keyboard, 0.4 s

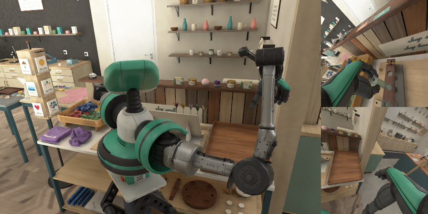R 350 319 732, -14 97 22, 85 1 53, 96, tips 15 -12 123, 21 106 124, 4 106 125, -13 107 122, -28 104 102. L -298 684 1700, 0 100 2, 26 2 -97, 16, tips 14 -32 124, 24 -64 125, 6 -62 125, -10 -43 56, -22 -42 51. Base. Camera 924, -2 40 92, 100 5 0

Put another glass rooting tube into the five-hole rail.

L> a2 f6 w1 x15 index 0 1 0
